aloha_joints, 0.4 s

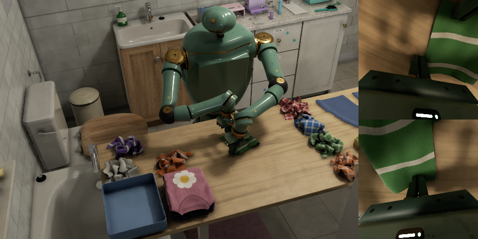R joints 77 26 -81 119 108 -121 116, 402 -62 16, 4 1 -100, 27 -96 0, 4. L joints 88 -4 -85 59 117 -99 -74, 523 -92 16, -14 -18 -97, -24 96 -14, 4. Torso joints 236. Base. Camera 1736 -585 1243, -77 16 -62, 26 96 -7
[1.538, -0.078, -1.491, 1.031, 2.037, -1.720, -1.300, 0.04, 1.348, 0.447, -1.419, 2.071, 1.884, -2.113, 2.017, 0.04, 0.236, 0.000, 0.000, 0.000]

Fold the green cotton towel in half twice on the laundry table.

[1.534, -0.079, -1.491, 1.026, 2.033, -1.717, -1.306, 0.06, 1.349, 0.456, -1.434, 2.105, 1.888, -2.110, 2.043, 0.06, 0.236, 0.000, 0.000, 0.000]
